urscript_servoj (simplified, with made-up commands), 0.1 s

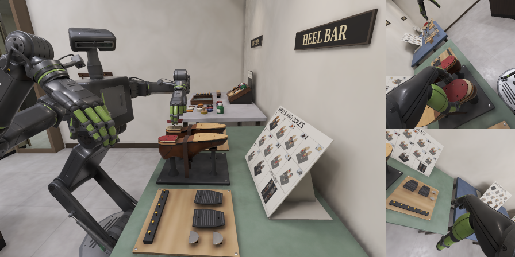R joints 46 76 1 107 80 -103 17, 399 -451 1122, 0 0 -100, 100 0 0, 96, tips 15 -12 123, 21 106 124, 4 106 125, -13 107 122, -28 104 102. L joints 82 45 -67 118 97 -71 -4, 386 60 1013, 0 -1 -100, -22 98 -1, 53, tips 15 -13 125, 24 -80 126, 7 -80 125, -10 -41 60, -21 -41 53. Torso joints 380. Base. Camera 771 -802 1285, -31 89 -32, 95 32 -4
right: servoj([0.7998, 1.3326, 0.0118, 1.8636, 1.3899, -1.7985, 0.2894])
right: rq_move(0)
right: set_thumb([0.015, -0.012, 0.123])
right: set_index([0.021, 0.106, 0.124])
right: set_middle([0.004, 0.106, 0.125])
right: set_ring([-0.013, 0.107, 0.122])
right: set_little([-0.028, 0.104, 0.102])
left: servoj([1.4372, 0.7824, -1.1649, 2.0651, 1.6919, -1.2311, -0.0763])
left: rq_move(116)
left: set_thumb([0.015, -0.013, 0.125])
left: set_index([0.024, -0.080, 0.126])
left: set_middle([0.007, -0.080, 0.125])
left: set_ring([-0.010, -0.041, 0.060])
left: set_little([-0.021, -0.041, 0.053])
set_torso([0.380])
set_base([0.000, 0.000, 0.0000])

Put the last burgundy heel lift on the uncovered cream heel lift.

right: servoj([0.7888, 1.3336, 0.0195, 1.8677, 1.3906, -1.7954, 0.2915])
left: servoj([1.4357, 0.7650, -1.2023, 2.0771, 1.6580, -1.1933, -0.0506])
left: rq_move(155)
left: set_thumb([0.015, -0.018, 0.124])
left: set_index([0.024, -0.078, 0.125])
left: set_middle([0.007, -0.078, 0.125])
set_torso([0.381])
